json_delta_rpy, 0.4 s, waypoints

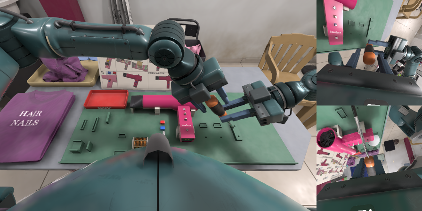R 332 -193 182, 0 83 -55, -100 0 0, 26. L 331 -148 231, -1 -64 -77, 0 -77 64, 51. Base. Head 0 52. Camera 105 0 509, 62 0 -78, 0 -100 0

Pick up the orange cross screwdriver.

{"right": {"position": {"x": 0.0, "y": -0.2, "z": 0.1}, "rotation": {"roll": 0.1, "pitch": 0.0, "yaw": 0.0}, "grip": 0.00}, "left": {"position": {"x": 0.0, "y": -20.5, "z": -24.1}, "rotation": {"roll": -0.1, "pitch": -0.1, "yaw": 0.1}}, "base": {"forward": -0.7, "left": -0.2, "turn_left": 0.0}}
